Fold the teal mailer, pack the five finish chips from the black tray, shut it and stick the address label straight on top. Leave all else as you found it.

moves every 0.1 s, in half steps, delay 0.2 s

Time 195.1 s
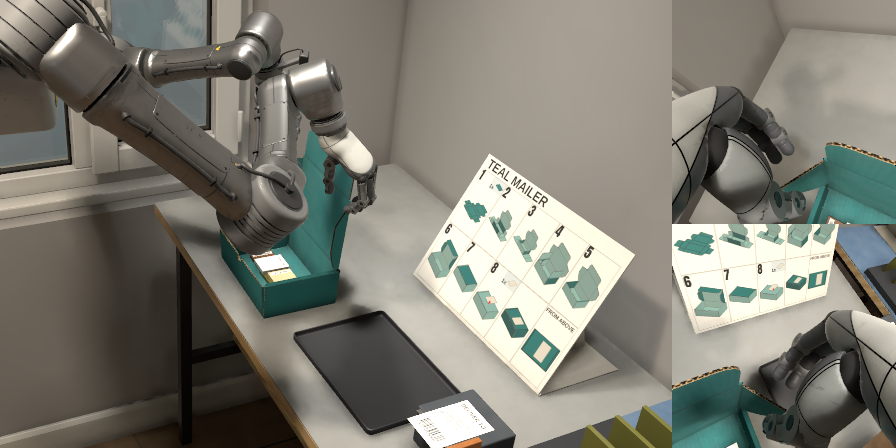C530 R520697620481595527588528461042t514522634i525580636m506580635r489579631e486659530 L490698679511594469477472407044t514479634i525419635m507419635r489419631e395668685

hold
R497496496 L496498499
hold
hold
hold
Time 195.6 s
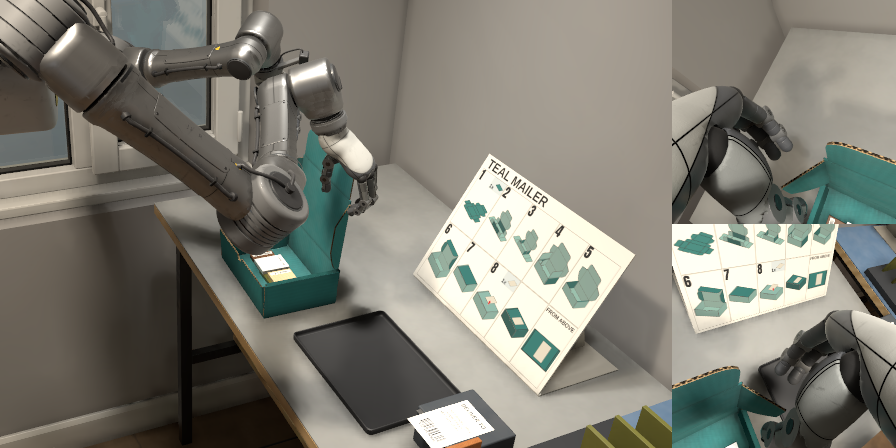C530 R519697619481595527588528461049t513518634i525583635m506583635r489584631e487659530 L490698679511594469477472407048t513481634i524417635m507417635r489416631e395668685

hold
L500496498e508516473
Le511532450
Le512532446
L497500496
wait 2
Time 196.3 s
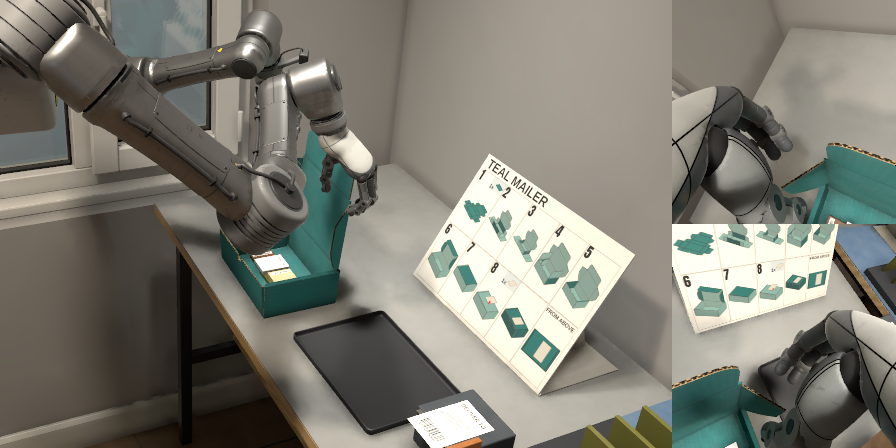C530 R519697619481595527588528461049t513518634i525583635m506583635r489584631e487659530 L490698679511594469477472407048t513481634i524417635m507417635r489416631e396673676

hold
R490482512498476486500 L476510501505526491500t500502500i500499500m500498500r500498500
R481464523494454473500 L454522503509554480500i500498500
R476454528493446467500e531464493 L438528503513566476500t499503500i500497500m500497500r500497500
R474454528493446465500e531460493 L438526503512568474500t500502500r500499500
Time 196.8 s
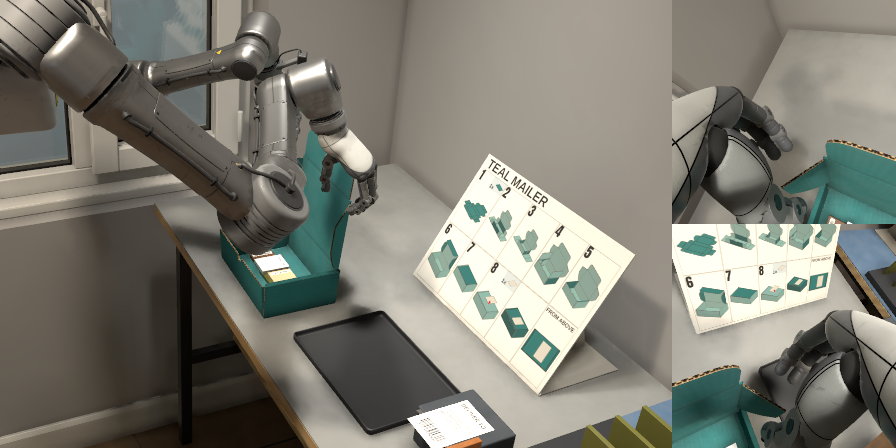C530 R519695621485596523593522471049t513518634i525583635m506583635r489584631e488657530 L488700679510595470465475410049t513482634i524417635m507416635r489416631e386675680

R479458525491444467500e529460492 L442528502511568476500t500503500i500497500m500497500r500497500
R481460525491444467500e527462492 L444528502511566476500r500498500
R483460525493446467500e527462490 L444528502510566474500t499503500i500497500m500497500r500497500
R482460527497446468500e524462486 L441528500508564475500t500501500i500499500m500499500r500499500
R489468538509448477500e517472479 L441536496504552473500t500503500i500497500m500497500r500497500
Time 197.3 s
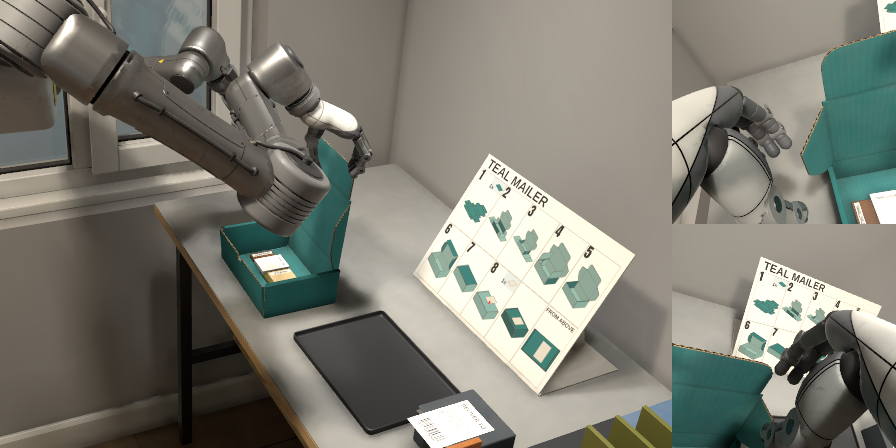C530 R514684628507599513598490520049t513518634i525583635m506583635r489584631e496647528 L473707680513596474416497446057t513485634i524413635m507413635r489412631e355669692

R501480550524452486500t500501500r500499500e508490473 L447546494498530472500t500501500i501499500m500499500r500499500
R514500559538464501500i500499500m500499500e492518469 L470544486487492480500t500501500r500499500
R524520555546478514500t500502500i500498500m500498500e476538475 L493536481477456491500
R519540534534490513500t501505500i500495500m500495500r500496500e471544484 L509530477473436498500
R507552509t501506500i500493500m500494500r500494500 L511528476474432500500t500499500i500501500m500501500r500501500
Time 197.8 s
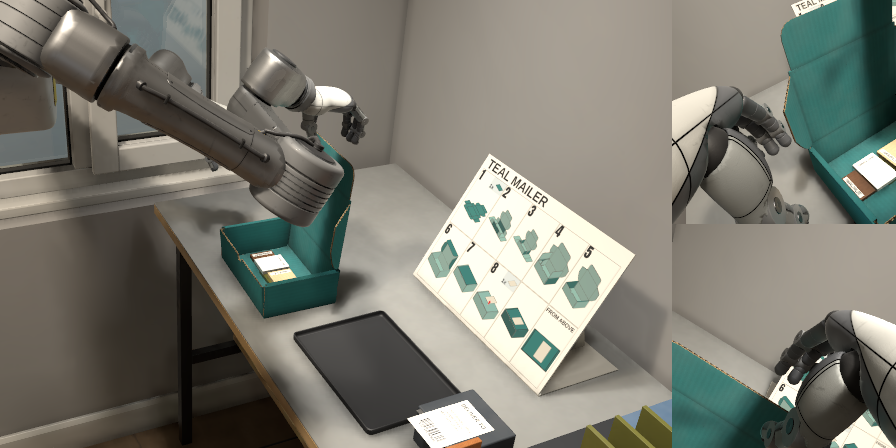C530 R514679642513593534580471552047t513519634i525583635m506583635r489583631e497646522 L463717679527591469408515465061t512488634i525410635m507410635r489410631e338671684

R498556498t501504500i500495500 L511526476474432500500
R495550497t500503500i500495500m500495500r500495500 L511526478474432500500t500498500i500502500r500502500
R495532497502500502500t500503500i500496500m500495500r500495500 L511526476474432502500t500496500i499502500e555546351
R499512496i500496500 L513528476474432502500t500492500i499505500m499502500e551528392
Rt501503500i500498500m500498500 L515526476474432502500t500499500i500501500m499500500r500501500e548516428
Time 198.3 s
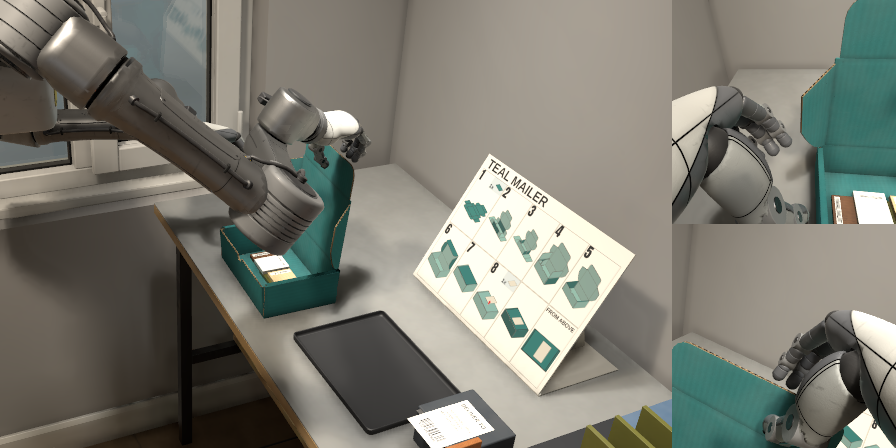C530 R515692645507590544580469551033t514525634i525574636m506574635r489575631e491655521 L467724673548582469449497414058t513486634i525412635m507411635r489412631e345690643

Ri500498500 L515526476474432502500t500496500i500503500m500502500r500501500e549510450
Rt500507499i500495499m500498500 L515524476474432502500t500503500i500499500e551506464
Rt500501500i500500499m501500500 L517526475474434502500t500499500i500501500r500502500e553504478
Ri500501500m500501500 L517536479478442501500i500501500m500503500r500503500e553502492
Rm500501500 L518550485482452501500t500495500i500503500m500501500r500506500e548500507
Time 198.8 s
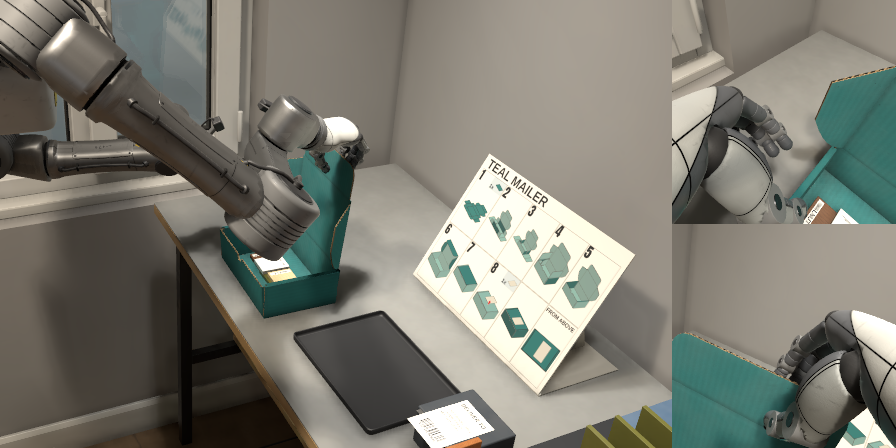C530 R515693645507589544580469551023t515531633i525569635m506571635r489573631e490655521 L471731668562577483507474404053t513483634i525415635m507413635r489413631e356693630

L517562493490472499500t500499500i500501500r500501500e533500536
L515566504496490501500t500497500i500503500m500503500r500503500e520496558
L507560509t501497500i500504500m500507500r500505500e515494561
L505548505t501495500i500505500m500510500r500507500e513494549
L502526502t501492500i500507500m500511500r500508500e510496529
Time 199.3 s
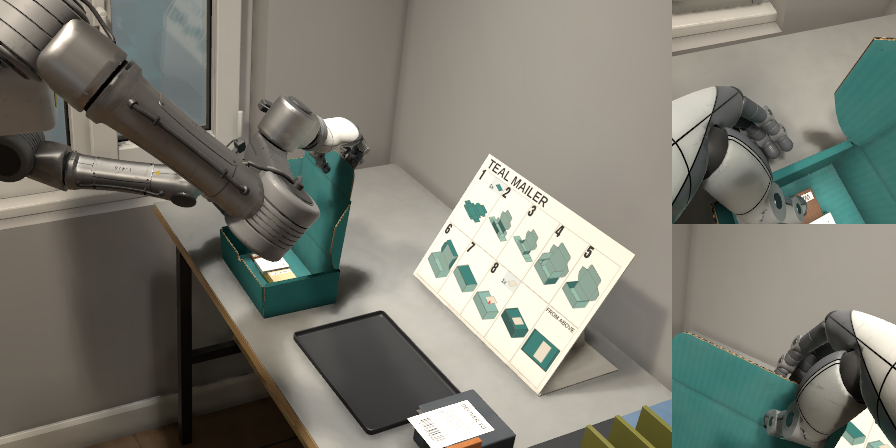C530 R515693645507589544580469551027t515529634i525572635m506572635r489573631e490655521 L476747667565576492528466410045t514479634i525418635m507418635r489418631e364692639

L500508500t501491500i500509500m500506500e506498513
Lt500497500i500509500m500504500r500505500
Lt500497500i500503500m500503500r500504500
L498498500m500501500
Lt501491498i500503499m500502499r500502500
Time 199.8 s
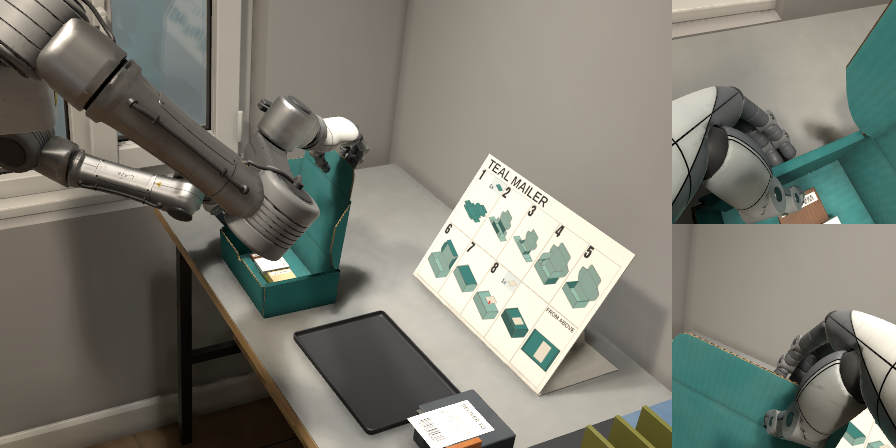C530 R515693645507589544580469551027t515529634i525572635m506572635r489573631e490655521 L476751667565576491528466410026t515471634i525429635m507428635r489427631e364692642

Lt500500501i500500501m500501500
Lt499500500i500499500m500500501
Lt500494499i500503500m500502500
Lt500499500i500501500m500501500r500501500
Lt500497500i500503500m500504500r500505500
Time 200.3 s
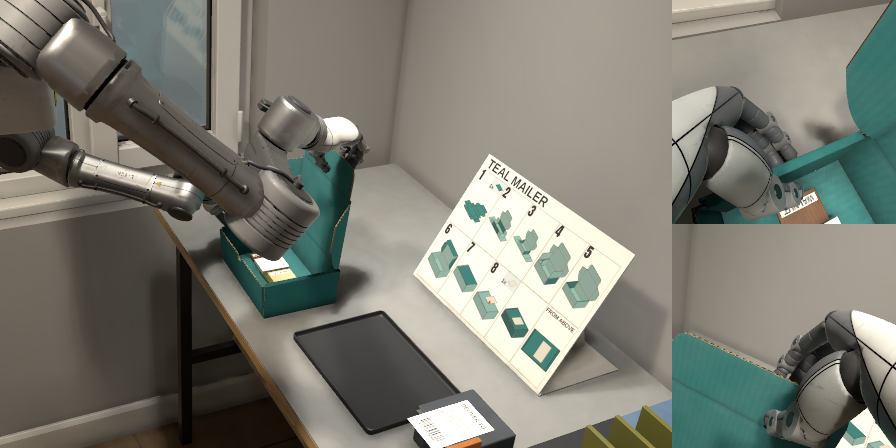C530 R515693645507589544580469551027t515529634i525572635m506572635r489573631e490655521 L476751668564576491528466410023t515468634i525429635m507429635r489430631e364692643

Lt500499501i500503500m500504500
Li500504500m500505500r500504500
Lt500501500i500502500m500501500
Lt500494498i500503499m500502499r500504500
Rt500501500i500499500m500498500r500499500 Lt501485495i499506498m500504498
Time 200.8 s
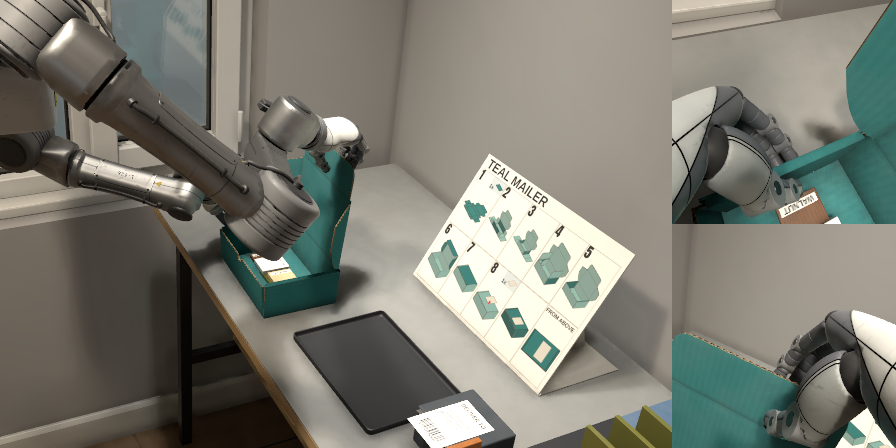C530 R515693645507589544580469551027t515529634i525572635m506572635r489573631e490655521 L476751668564576491528466410013t516464634i525435635m507434635r489435631e364692642

Rt501504500i500496500m500496500r500496500 Lt503475490i498512495m499507497r500504499
Rm500496500r500496500 Lt502475489i498512495m499508497r500506498
Rt500506499i500497499m500499499 Lt502476490m499508497
Rt500499500i500499500m500499500 Lt502477490i499511496
Rt500499500 Lt502477490
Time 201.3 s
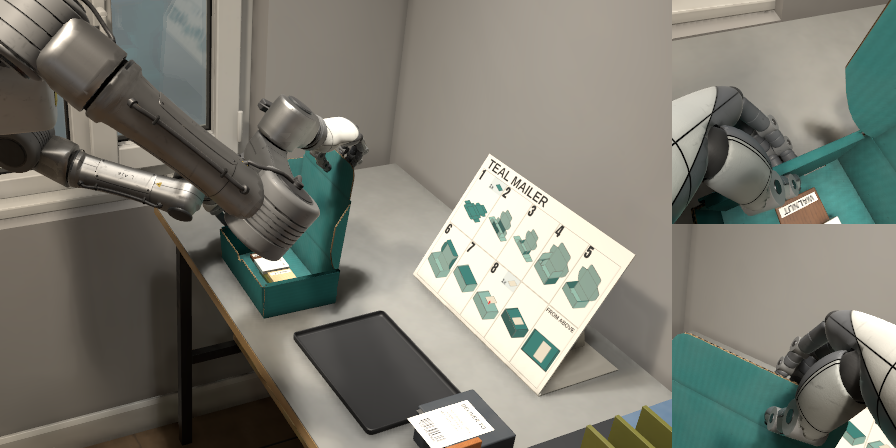C530 R515693645507589544580469551019t516533634i525568635m506569635r489569631e490655521 L476751668564576492528467410007t517460633i524438634m506436635r489436632e364692642

Rt500506498i499496499m500497499 Lt502476490r500506498
Rt500499500i500499500m500499500 Lt502477490
Rt500501500i500499500r500498500 Lt501477490
Rt500507499i500496499m500498500r500495500 L498506498t501477490
Rt500500501i500499500m500498500r500498500 L498514498t501477490
Rt500501501i500497500m500496500r500496500 L498514498t501476490m500508497
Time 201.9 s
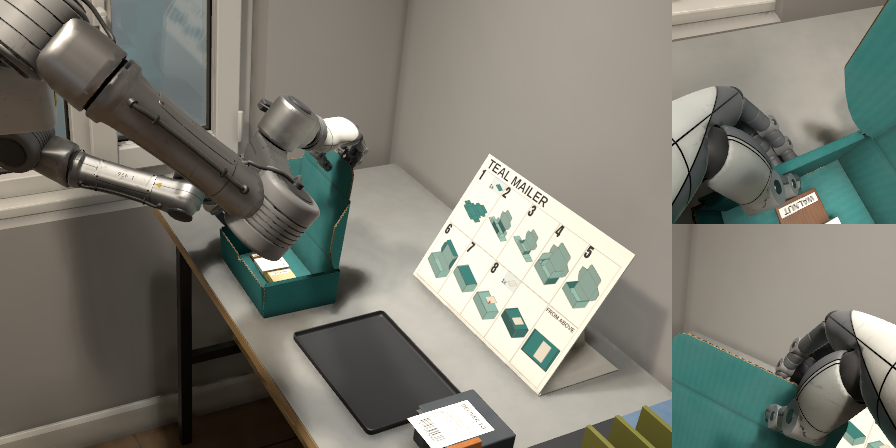C530 R515693645507589544580469551011t517538633i525564634m506566635r489566631e490655521 L476751668565576492528467410007t517460633i524438634m506436635r489437631e364692642

Rt500500502i500498501m500496501r500496500 Lt501476490
Rm500496501 Lt501476490
Rt501504500i500496500m500495500r500495500 Lt501476490
Rt501506500i500495500m500494500r500495500 L498512498t501476490
Rt501506500i500495500m500494500 Lt501476490
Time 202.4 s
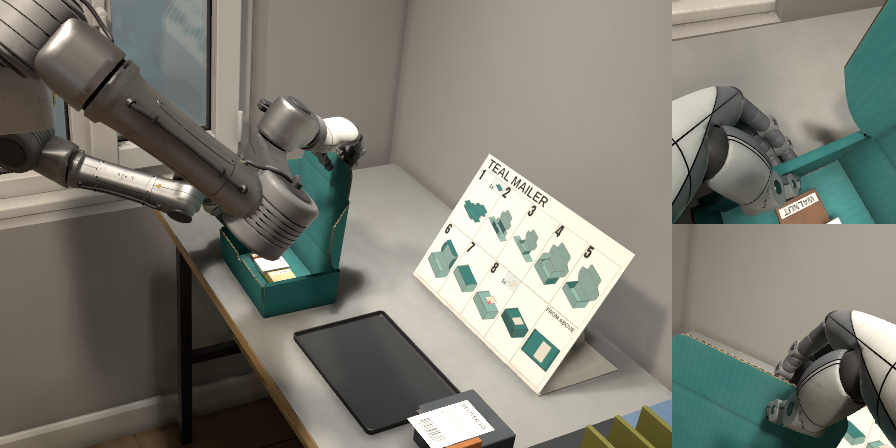C530 R515693645507589544580469551007t517539635i525562635m506561636r489561631e490655521 L476751668564576492528467410006t517460633i524438634m506436634r489437631e365692642

Rt501503500i500500499r500496500 Lt501476490
Rt501511496i499493497m500498498r500496500 Lt501476490
Rt502522490i498487494m500496496 Lt501476490
R496500501503500495500t503529486i497483493m499493495 Lt501476490
R485500494515500476500t503527487 Lt500476490i499509497
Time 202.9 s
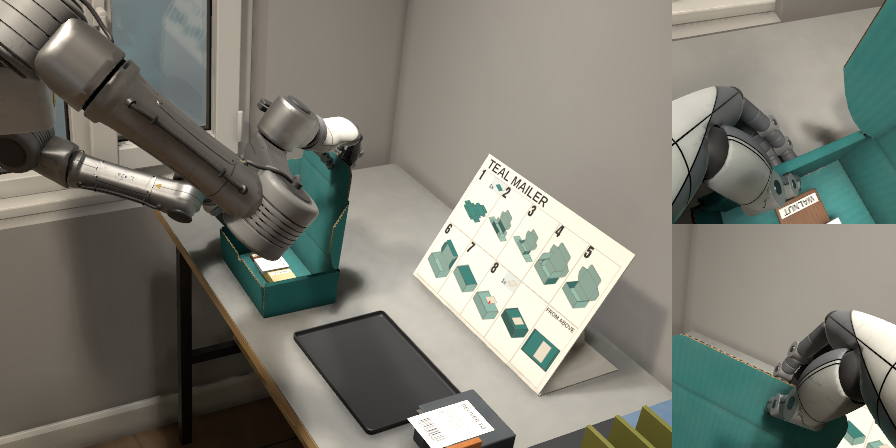C530 R515693645507589544580469551000t517543634i525560635m507557635r489555631e490655521 L476751668564576492528467410006t517460633i524438634m506436634r489437631e365692642

R472502486528500456500t503526488i496482492m499492496r500495498e428576466 Lt500476490
R461506479535500447500t502525488i496481492e408590461 Lt500476490m500506498
R456512476534500445500t502526488e404582465 Lt500476490
R454522476533500449500t502526488e420562475 Lt500476490
R453532480530498455500t502526488e447536485 Lt500475490
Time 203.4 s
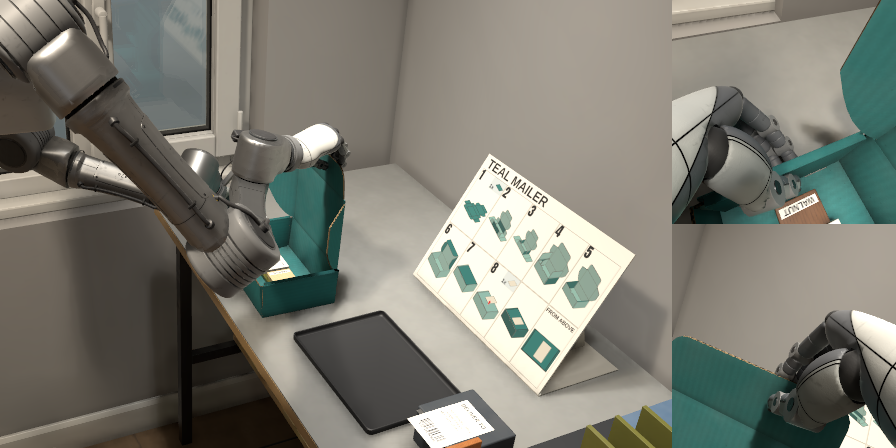C530 R509693642536570561563433539000t518544634i522561635m506556635r489553631e473672514 L476751668565576492528467410006t517460633i525439634m507437634r489437631e365692642

R455542482527498460500t502526488e476516499 Lt500475490
R462552485525498462500t501524489i500480491 Lt500476490
R470562490523498464500t501522490i500479491m500490495r500494497 Lt500476490
R477564493520498469500t502523489i500481492m500490495r500494497 Lt500476490
R486544500512498482500t503524488i498483493 Lt500475490r500505498
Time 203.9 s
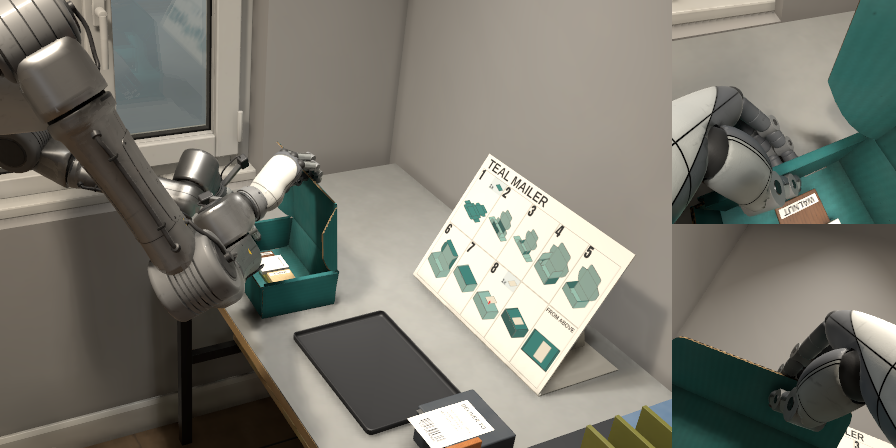C530 R499701637557536574532407520000t518547633i523560635m506559636r489557633e466677514 L476751668564576492528467410006t517460633i525439634m507437634r489437631e365692642

Rt503527487i498487495m500491496 Lt500475490
R497508505500498502500t504528486i498488495r500492497 Lt500475490
Rt504528486 Lt500475490r500504498
Rt504528486 Lt500476490
R499510506500498502500t504528487 Lt500475490
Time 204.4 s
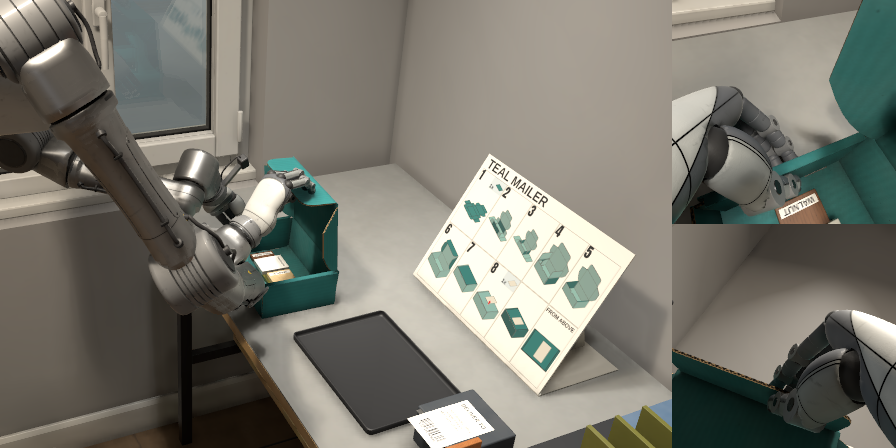C530 R498705636559526576523404515000t518544634i524557635m507559636r489559633e465678518 L476751668564576492528467410006t517460633i525439634m507437634r489437631e365692642

R501530506505498491500t504528486r500492496 Lt500475490r500503499
R499550506512498482500t504528486 Lt500476490
R499542506508498489500t504529486 Lt500476490
R497526507502498500500t503527488i498485493m499487495r500492497 Lt500476490
Rt503527487 Lt500476490
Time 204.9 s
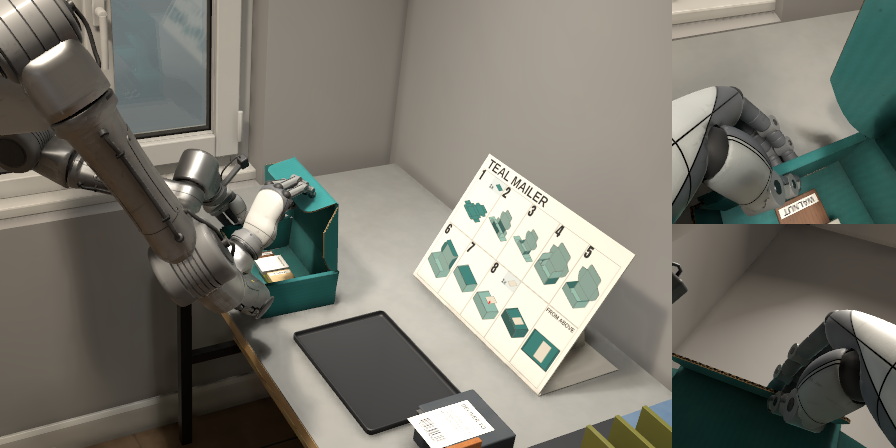C530 R498709636562513578512401508000t518544634i524559635m507563637r489564633e463679526 L476751668565576492528467410006t517460633i525439634m507437634r489437631e365692642

Rt503527487 Lt500476490
Rt503527487r500491496 Lt499476490
R499512506493498509500t503527487 Lt499476490
R501496508488498518500t503527487 Lt499476490
R503476508482498529500t503527487r500492497 Lt499476490
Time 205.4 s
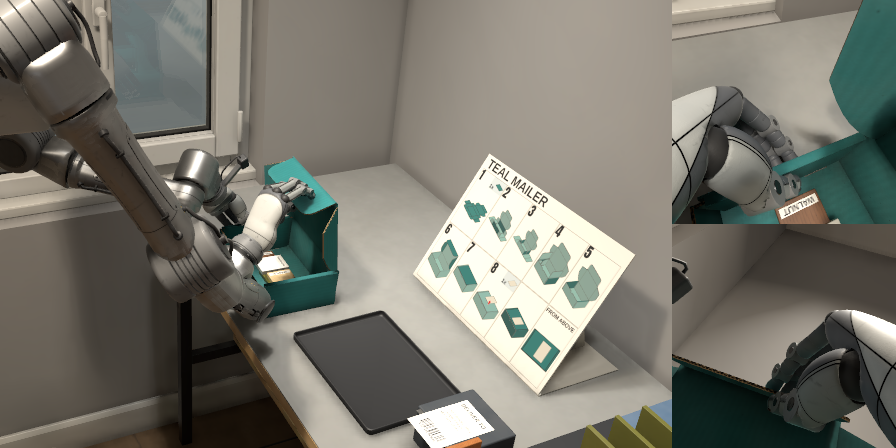C530 R498709636562515577513401508000t518544634i526558635m508563637r489564633e463679527 L476751668565576492528467410006t517460633i525439634m507437634r489437631e365692642

R503462508479498533500t503527487m498486494r500493497 Lt499476490
R501458508482496531500t502520491i497489495m498490496r500496499 Lt499475490
R499468506489496522500t501507498i499496499m500498499r500501500 Lt499476490
R501482504493498511500t500499500i500501500m501502500r500503501 Lt499476490
R503492504497500507500m501503500 Lt499476490
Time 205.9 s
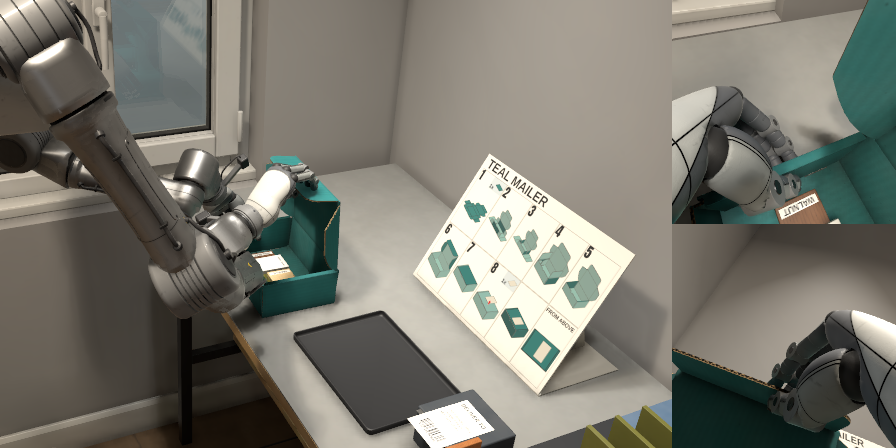C530 R499702637555537575534408521000t518545633i526559635m507560636r489561631e465677514 L476751668565576492528467410006t517460633i525439634m507437634r489437631e365692642

R505494503499500504500i500499499m500501500 Lt499476490
R505494503497500505500m500501501 Lt499476490
R505492503t500498500i500501500m500503501r500503500 Lt499476490
R505494503499500504500t499494500i500505500m500506500r500506500 Lt499476490
R500492502497500505500t499496500i499502500m500501499r500502500 Lt499476490
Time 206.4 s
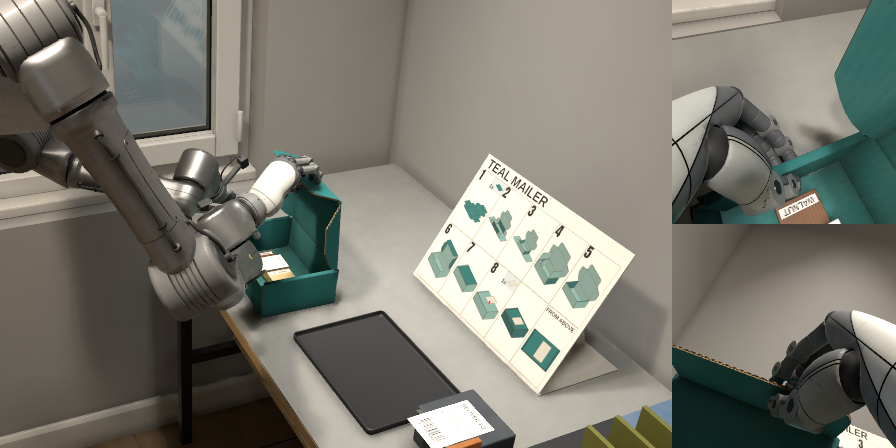C530 R501700638553542573538411524004t517542634i527561635m508564637r489565632e466677513 L476751668565576492528467410006t517460633i525439634m507437634r489437631e365692642

R483484492497500505500t499495500i499505500m500502499r500503500 Lt499475490
R461476483495500507500t500498500m499500499r500500499 Lt498478491i498507497m500505498
R450472477495500507500t499495500i499507499m499504499r500504499 L496508499t498483493i499504498m500503499r500502499
R456474472493500509500t500498501i499503500m499501500r500501500 L498506498t498488496i499503499m500502499
R489484449477502523500t499495500i499504500m499504499r500504500e474504443 L496504499t499496499i500501500m500501500r500501500
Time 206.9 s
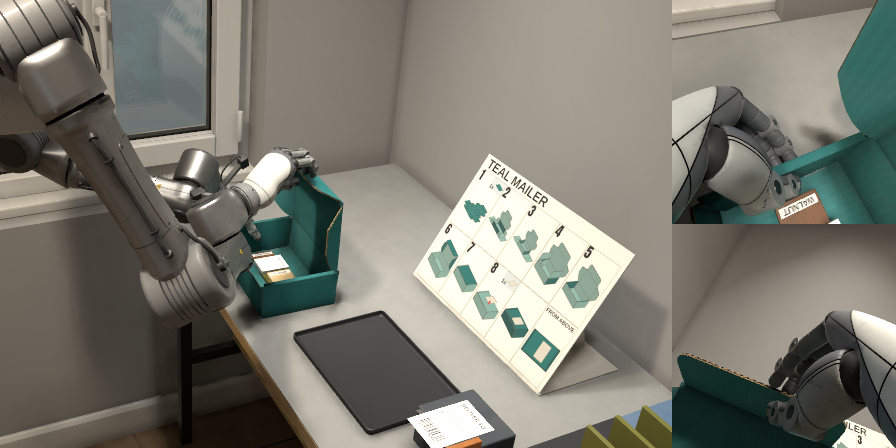C530 R493696634550549571543414528017t516535634i525569635m507568635r489569631e462679507 L476751668565576492528467410007t517460633i524438633m507436634r489437631e365692642

R523496424461504536500i500501501m500502500e496486428 L496502499t500501500i501500500m500499500r500499500
R538502410453504541500t499494500i500504500m500506500r500506500e536458428 L498500498t500501500i500499500
R542508409452504543500t500498500i500501500m500502500r500502500e572432441 L498498498t500499500i500501500
R554520424454504547500t499495500i500504500m500504500r500504500e591416461 L498496498t500499500i499500500
R568532442463504550500t500498500i500501500m500501500r500501500e594412480 L496488501t500501500i500498500m500498500r500498500
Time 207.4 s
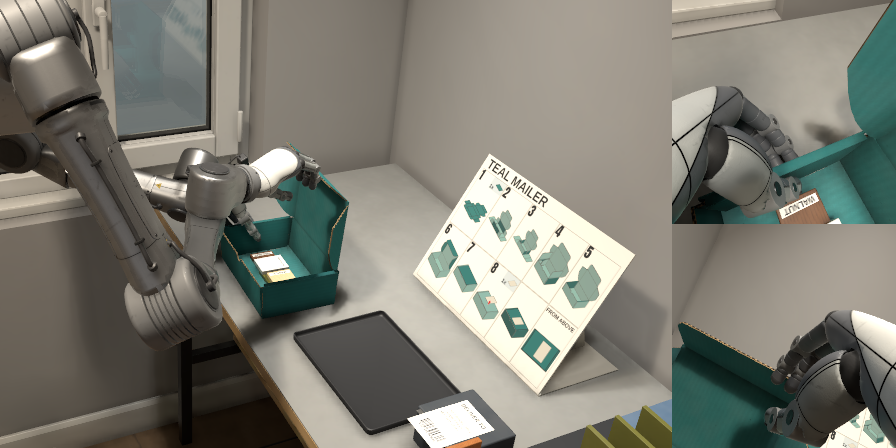C530 R500697614528584546568448551027t515530634i525572635m507573635r489574631e466672490 L476751667564576491528466410011t516463634i525437634m507435634r489435631e365692642

R585546474479508550500t499495500i500504500m500504500r500505500 L493460497t499506499i500493500m500494500r500493500
R596554505497510547500t500498500i500501500m500501500r500502500 L489430495t499504500i501496501m500497501r500497500e484498518
R600558520506512544500t499496500i500505500m500504500r500505500 L488418498504510499500t499506501i500495501m500496501r500496500e483494535
R594556521508512539500t499493500i500507500m500507500r500506500 L493420507508522499500i500496501m500497501r500497501e482490547
R561534514506510525500t499492500i500508500m500508500r500507500 L503440520512538500500t499507500i500493500m500494500r500493501e484482569
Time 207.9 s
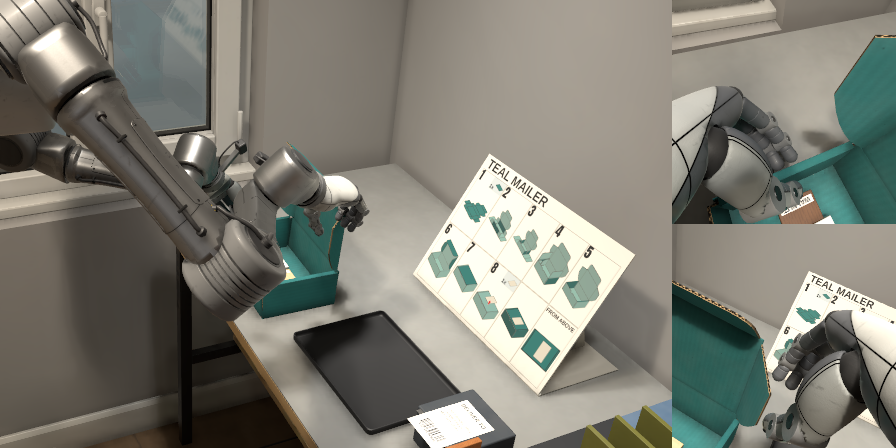C530 R519710610495593537584484551034t514525634i525576635m507576635r489579631e483657492 L475739667564576490526467409021t516468634i525431635m507430635r489431631e361692645

Rr500504500 L515458532518554499500t500501500i500497500m500499500r500498500e485472595
Rr500501500 L520468538520562499500t499504500i500496500m500497500r500497500e489464609
L522468539522564499500t500502500e494454614
L522470541522564499500t499505500i500494500m500494500r500495500e500444615
R500500500 L524470541520564499500t500501500i500498500m499498500r500498500e506436614
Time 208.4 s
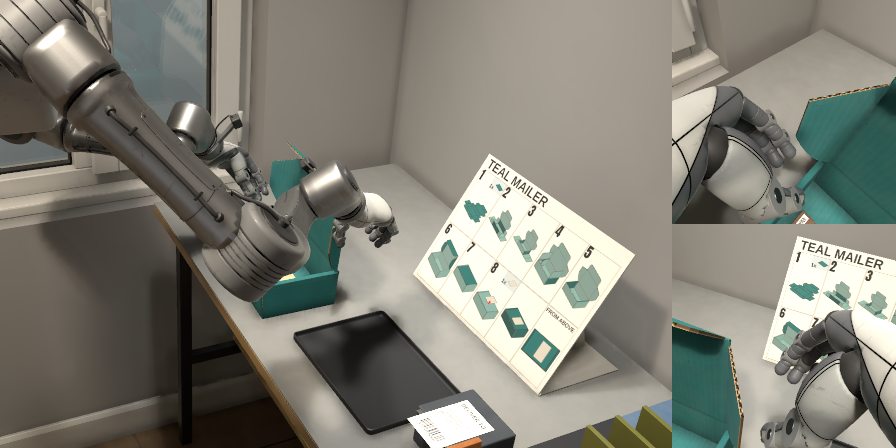C530 R527714612486591540588493547050t513518634i525584635m507584635r489585631e486655496 L479728674556579475482482403032t515473634i525425635m507425635r489425631e357684668

L526470539520564499500t499504500i500495500m499496500r500496500e514428611
L526468539522564499500t500502500m500499500r500498500e522418608
L523468537522564499500t499505500i500494500m500495500r500495500
L523468537522564501500t500502500i500498500m500498500r500498500
L525470537522564501500t499504500i500497500m500496500r500496500
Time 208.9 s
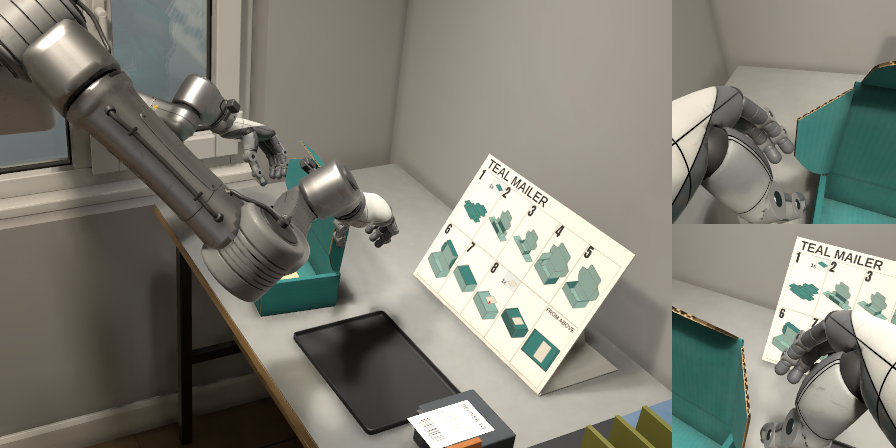C530 R527714612486591539588493547050t513518634i525584635m507584635r489585631e486655496 L485721683538585464431500427042t514478634i525419635m507421635r489420631e361665696

L523470537520560499500m500497500r500497500
L514478526512536498500i500499500
L504488512504514499500t500502500
hold
hold
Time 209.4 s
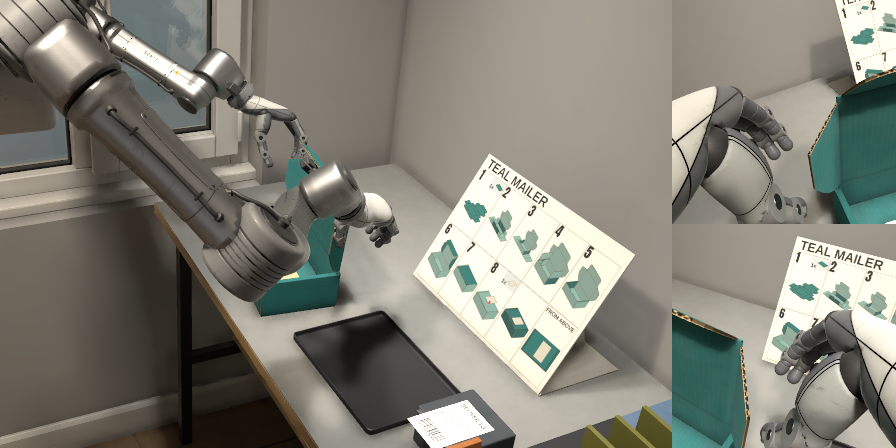C530 R527715612486591539588493547050t513518634i525584635m507584635r489585631e486655496 L490716690524590464409508460049t513482634i525416635m506416635r489416631e370646711

hold
Le498518488
Le490544473
Le486560460
Le487566451
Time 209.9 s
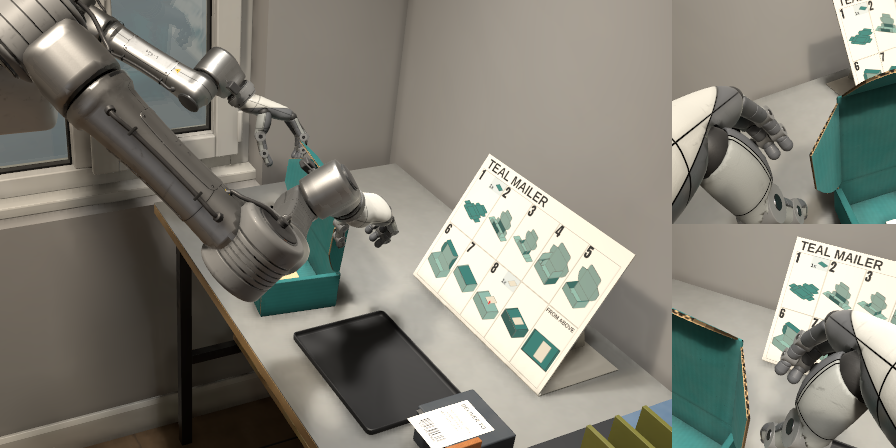C530 R527715612486591539588493547050t513518634i525584635m507584635r489585631e486655496 L490715690523590463409508460050t513482634i525416635m506416635r489416631e369649709

Le492570445
Le497572436
L500498498e502572429
Le511570420
Le515564421
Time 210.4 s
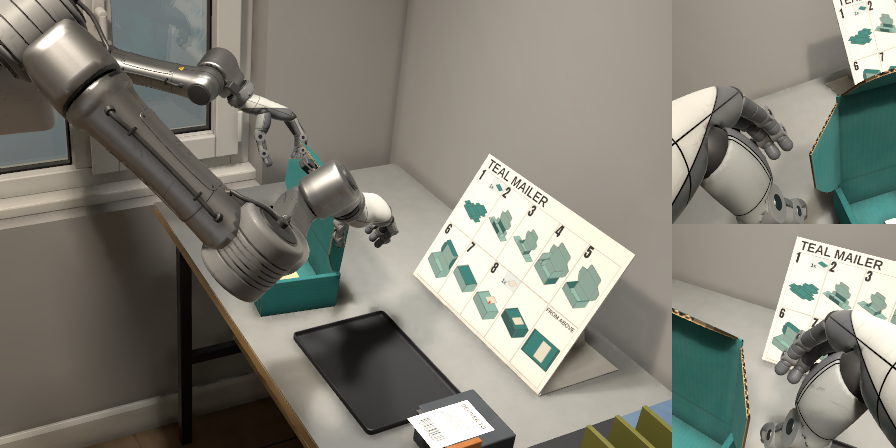C530 R527714612486591540588493547050t513518634i525584635m507584635r489584631e486655496 L489715690524590463409508460050t513482634i525416635m506416635r489416631e365667694

Le515540447
L498500498
hold
hold
hold
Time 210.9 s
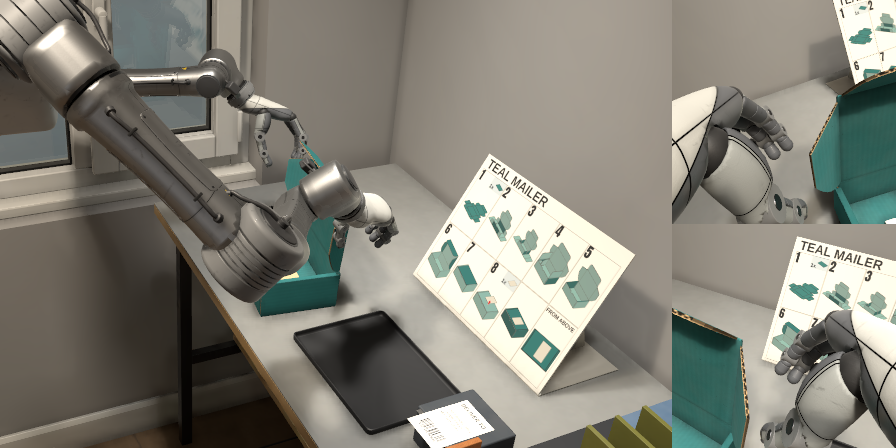C530 R527714612486591540588493547050t513518634i525584635m507584635r489584631e486655496 L489716690523590464409508460050t513482634i525416635m506416635r489416631e367676683

R493498519492498501500t501504500i500497500m500497500r500497500 L530496484503516506500t501497500i500502500m500503500r500503500
R485496536484496502500i500498500m500499500r500494500 L558496467508530511500t500496500m500501500r500506500
R482496547484494500500t501513498i500493499m500496499r500494500 L567496462510534513500t501486498i500507499m500504499
R478498544490494497500t500502500i500498500m500498500r500498500 L555498460509530509500t500498500i500502500m500502500r500501500
R466498531497494490500t500502500i500496500m500495500r500497500 L536494452508522503500t500502500i500504500m500505500r500503500
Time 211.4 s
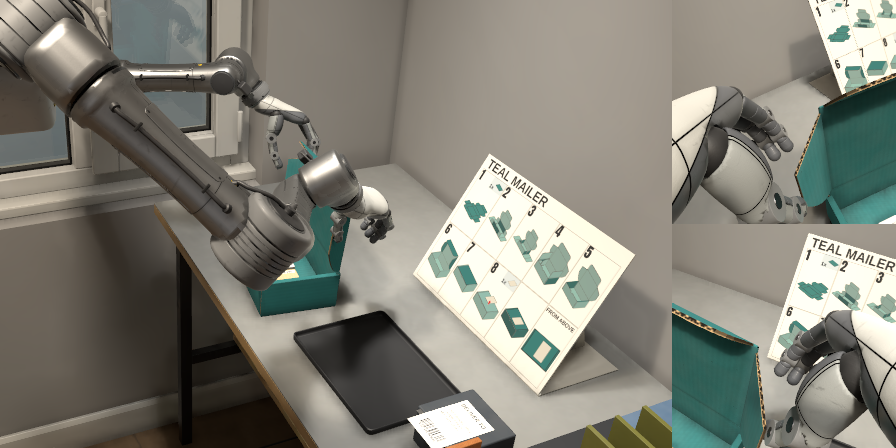C530 R524715619484594531586498551039t514525633i525579635m507581635r489579632e490653503 L500716684510593465402502479039t514475633i525421635m506419635r489421631e379671688

R456500514502492486500t500500501i500497500r500496500 L513496450508514497500i500503501r500504500
R449504499505492481500i500496500m500495500e470534490 L481500454508508487500m500505500
R446508490509494479500t500503500i500496500m500495500r500496500e458542478 L455506466507506477500i500504500m500505500r500504500
R443514484511496476500i500499500m500499500r500498500e443550470 L438512477506506471500t500495500i500502500m500501500
R443518482511496476500t501510498i499495499m500498499r500498500 L437514481508506471500t501486498i500506499m500502499r500503500
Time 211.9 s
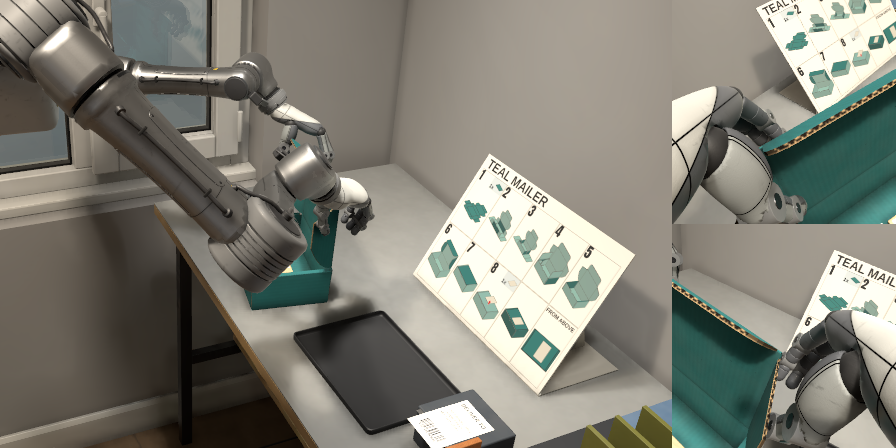C530 R513716621497594533582483555031t515527634i525574635m507574635r489574632e484660504 L498716673516594470401514490039t514480634i525424635m506425635r489426631e379673685

R445522480511496478500t501517496i499491498m500496499 L439518480506504473500t502478495i499510497m500503498
R448526477511496480500t501515496 L440524478505504477500t501479495i499511497m500505498
R452530479510496482500t500510498i500494499m500496500 L442530478503504479500t500485496i499508498
R455534482512496484500t498488504i501505502m500501501 L445534480503504479500t499495499i500503499
R457538484514496482500t497485504e415546482 L451540483503504477500t499497500i500505499m500505500r500503500
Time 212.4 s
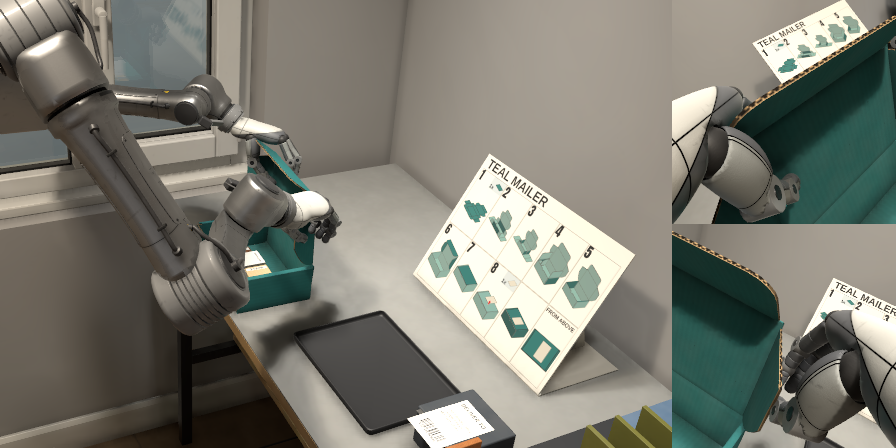C530 R502721617512591541576465556008t518544630i524565633m507570634r489573631e466673496 L485721669534591474406534495008t518457629i524435633m506430633r489428631e356679678

R461542483515496480500t497484504 L455550484503504475500t498502501i500505499r500506500
R467544484515496478500t498490501 L462554487502504473500t498504502i500503501m500503501r500507500
R470548486515496480500t499493501e402540504 L464556489502504473500t498507503i500502501m500500501r500506500
R476542489510496486500e442522504 L471550494499502482500t498512504i501496502m500495502r500501500
R487526496t500501500 Lt498511503i501495501m500494502r500493500
